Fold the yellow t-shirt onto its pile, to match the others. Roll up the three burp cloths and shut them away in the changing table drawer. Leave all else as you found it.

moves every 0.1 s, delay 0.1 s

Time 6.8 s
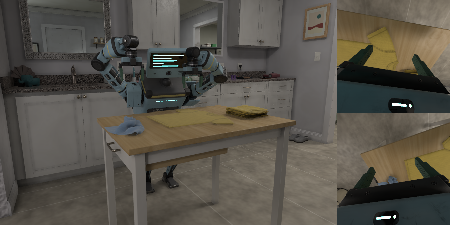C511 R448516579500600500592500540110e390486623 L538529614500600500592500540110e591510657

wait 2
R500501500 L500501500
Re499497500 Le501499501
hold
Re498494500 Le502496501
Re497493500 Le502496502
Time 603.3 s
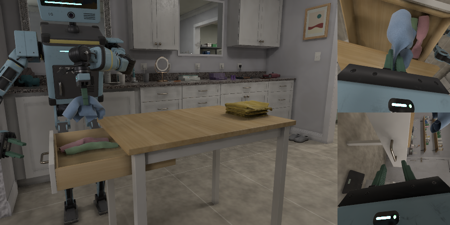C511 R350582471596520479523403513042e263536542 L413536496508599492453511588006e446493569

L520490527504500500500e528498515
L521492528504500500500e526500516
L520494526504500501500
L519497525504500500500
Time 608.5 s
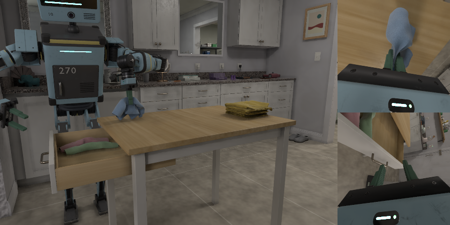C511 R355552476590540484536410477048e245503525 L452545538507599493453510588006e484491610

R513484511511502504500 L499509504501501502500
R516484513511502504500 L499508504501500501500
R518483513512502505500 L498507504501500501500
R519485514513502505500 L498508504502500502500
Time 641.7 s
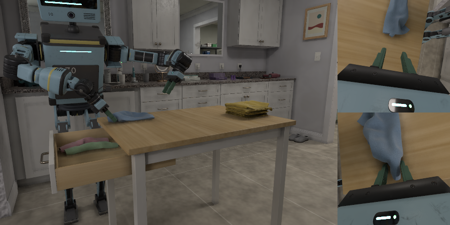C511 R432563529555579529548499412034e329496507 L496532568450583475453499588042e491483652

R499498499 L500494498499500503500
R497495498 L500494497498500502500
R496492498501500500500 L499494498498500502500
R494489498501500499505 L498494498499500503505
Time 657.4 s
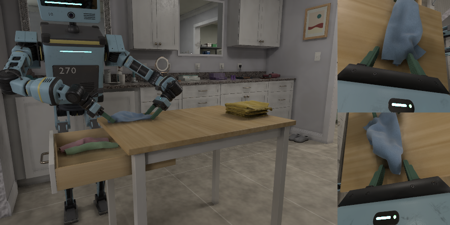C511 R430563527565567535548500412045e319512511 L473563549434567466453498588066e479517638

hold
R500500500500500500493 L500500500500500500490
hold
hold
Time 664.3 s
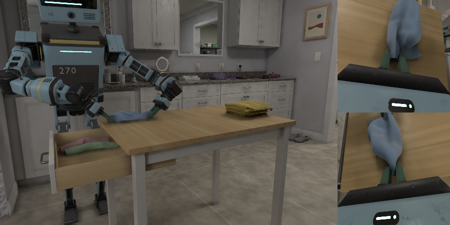C511 R430563527565567535548500412013e319512511 L473563549435568466453498588019e479517638

hold
R500500500500500500497
hold
L500500500500500500493
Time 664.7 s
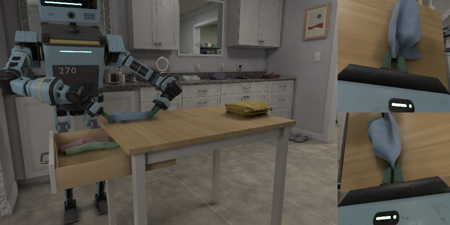C511 R430563527565567535548500412006e319512511 L473563549435568466453498588014e479517638

L500500500500500500493
L500500500500500500494
R500500500500500500490 L500500500500500500494
L500500500500500500494
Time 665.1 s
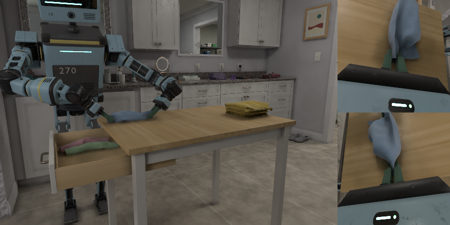C511 R430563527565567535548500412005e318512511 L473563549435568466453498588011e479517638

hold
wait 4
R500498499 L499498501
R500495498 L499495502
R500492498 L500493501
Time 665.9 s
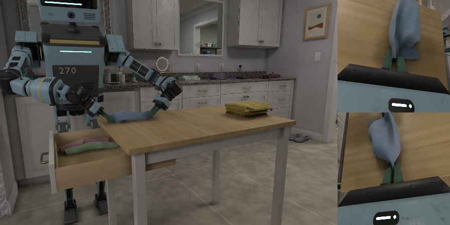C511 R430562527565567535548500412005e318511511 L473563549435568466453499588011e479517639

R500492498e500492496 L500492500
R499491498 L499490499
R499490499 L498489499
R498489499 L498489499
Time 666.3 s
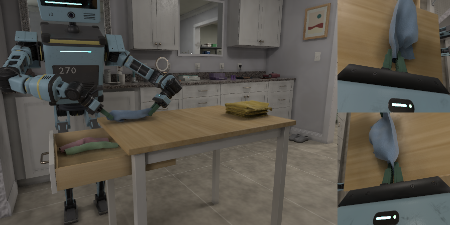C511 R430559526565567535548500412005e318508509 L472559549435568466453499588011e480515640

R498488499 L499489499
R498487498 L499487498499500501500
R497486498501500499500 L499486498
R496484497 L498484498499500501500
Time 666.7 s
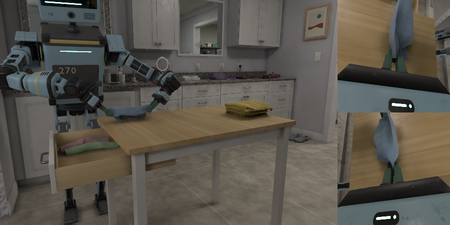C511 R429553526566567535548500412005e316506507 L472553549434567465453499588011e481514640

R495482496501500498500 L496482497499500502500
R495480496 L495481496
R494480496501500499500 L495479495
R493478495501500499500 L495478494499500501500
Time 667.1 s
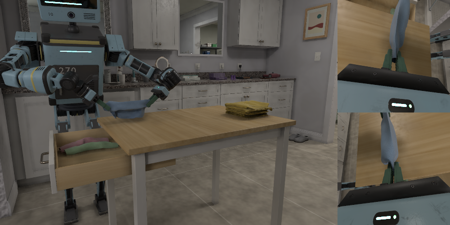C511 R427545524567565536548500412005e313503505 L470545547433565465453499588011e482512639

R492478494501499498500 L494478494499500502500
R493478494 L493478494499500502500
R492478494501500499500 L493478494
R493477493 L493478494500500502500
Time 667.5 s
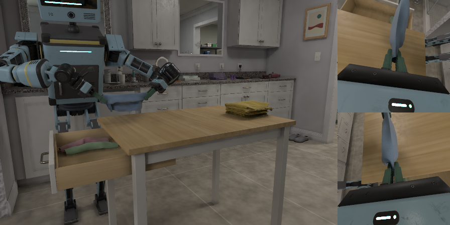C511 R424536521568563537548500412005e309499503 L467536544432564464453499588011e483510638

R492479493501500498500 L493479494499500502500
R492480494 L494480494499500502500
R491480494501500498500 L494479494
R491479494 L492479494499500501500
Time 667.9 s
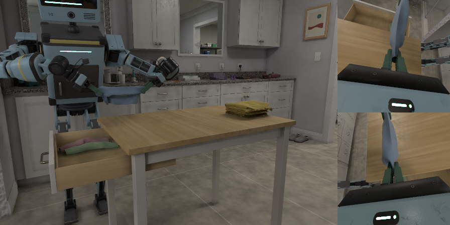C511 R420526519570561538548500412005e304496501 L465526542430562463453498588011e484508635

R491479492501500499500 L491480493499500502500
R490479492501500499500 L491480493499500502500
R489480493501500498500 L491479492
R489480493 L491479492499500501500
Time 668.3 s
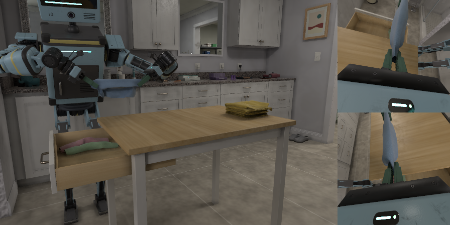C511 R416516515571559538548500412005e300493500 L460516538429560463453499588011e484506631

R489480492501500499500 L491480493499500502500
R489479492501500498500 L492481493
R489480492e489490498 L492480493499500502500
R489481492501500499500 L491481494
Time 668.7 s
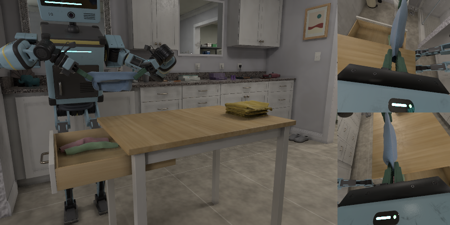C511 R412508512572557539548500412005e296489499 L457509535428558462453499588011e484505626

R490481492501499499500 L492481494499500501500
R490482492501500498500 L493482494499500502500
R490483493 L493484495
R491484494501500499500 L494484495
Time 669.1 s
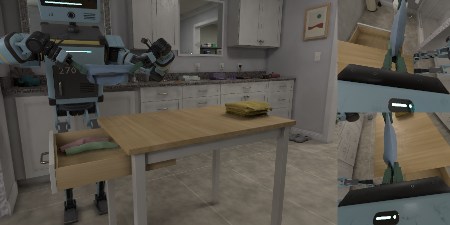C511 R407500509574555540548500412005e292486499 L453501532426555462453499588011e484503622

R492485494 L495485496499499501500
R492486494500500499500 L496486496
R492487495500500499500 L496486496
R492488495 L496487497500500501500
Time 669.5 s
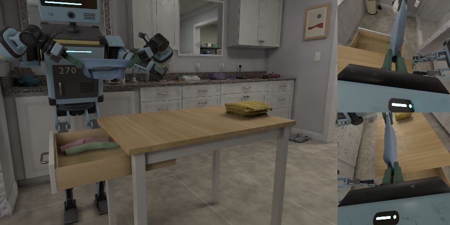C511 R404494507574554540548499412005e290484499 L450494530426554461453499588011e484501619

R493489495501500499500 L497489497
R495493496 L500493498
hold
hold
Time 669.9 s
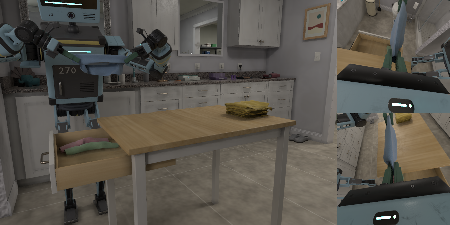C511 R402490506574553541548500412005e289483499 L448490529425554461453499588011e484500617

hold
R501504500503501502500 L505505503503500501500
R504508502506501505500 L507509505507500502500
R506511503507500506500 L508511505508500503500
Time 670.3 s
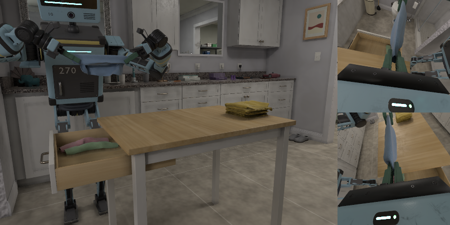C511 R403492507573554543548505412005e291484499 L449492530424554464453494588011e484500617

R506512504507500505500 L508511505509499503500
R506513505507500505500 L508513506509500503500
R506514505507500506500 L508514506508500503500
R506515506507500506500 L508515506508500503500
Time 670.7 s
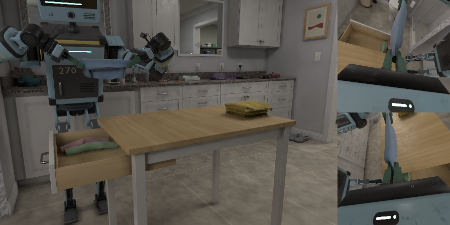C511 R406498509567555549547520414005e296485499 L452498532421555471454479586011e484500617

R507515506507500505500 L508514507509500502500
R507515506507500505500 L508515507509500502500
R507516506507500506500 L508516507509500503500
R508517507507499506500 L508516508508501503500
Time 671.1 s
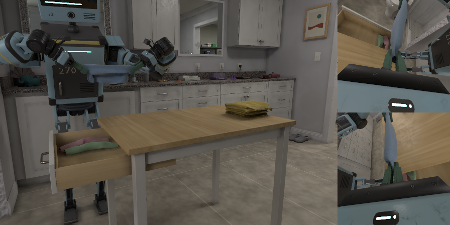C511 R409503512563555554546530416005e301488499 L454504535419555478455467583011e483501617

R508517507507499506500 L508516508508501502500
R509518508507499506500 L509517508509501502500
R509519508507499507500 L509518508510501501500
R510521509507499508500 L509519509510501501500
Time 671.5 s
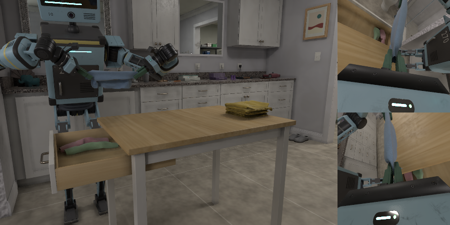C511 R413511515557555561543543421005e307491500 L458511538417555487458455579011e483502617

R511521510507498508500 L510520510510502501500
R511521511507498507500 L510521511510502502500e500498498
R511522511507498507500 L510522511510502501500e502494498
R511522511507498507500 L511522510510502501500e502493497
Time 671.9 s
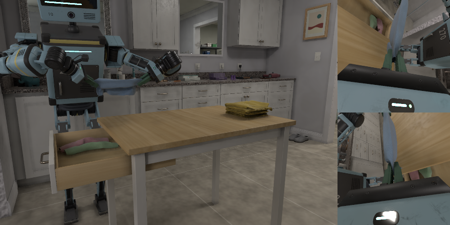C511 R418520520549554569540556428005e317494503 L462520543416554497461442572010e483501617

R511523511506498507500 L511522510510502501500e501495495
R511522510506498507500 L510522510509502501500e500495495
R510522510506498506500 L509521510508503501500e499495493
R508521510504498506500 L508521509507503500500e498498492
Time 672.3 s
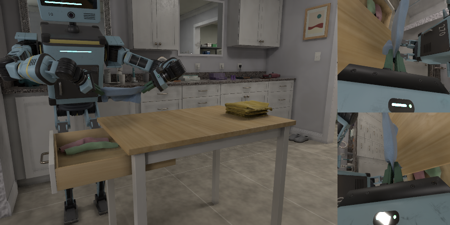C511 R422530524541551575536567435005e327498507 L467530547415551508465432564006e483499614

R507520509503498505500 L506521509506503500500e498500493
R506519508503498504500 L505519508505502500500e498499493
R506519507503498504500 L505518507505502500500e497501493
R505519507503498504500 L505518507505502500500e495504492
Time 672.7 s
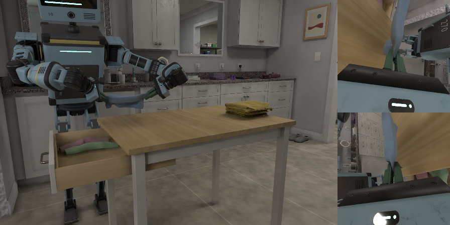C511 R425539528535550579533572439005e334501512 L469539551415550515468427560006e482499611

R505519507502498503500 L504518507504502500500e494505492
R504517506502499503500 L504517507503502500500e495504493
R503517506502499503500 L503517506503501500500e496504493
R502516506501498502500 L502515506503501499500
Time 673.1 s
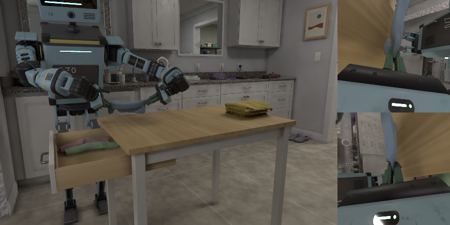C511 R427547531531549582531576443005e341503517 L471546554415548520469423556006e480501608

R502513506500498501500 L501513506502502499500
R500512506 L499512507501502499500
R498510507499499501500 L498511507
R497509508 L498510508500501499500
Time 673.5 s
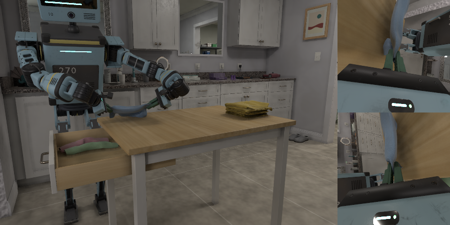C511 R427552534528550582531576443005e343505519 L471552557416549523470423556006e479503608

R497509509500499501500 L497509509
R497508509 L497508509501501499500
R497507509500499501500 L497507509
R495507508 L496506509
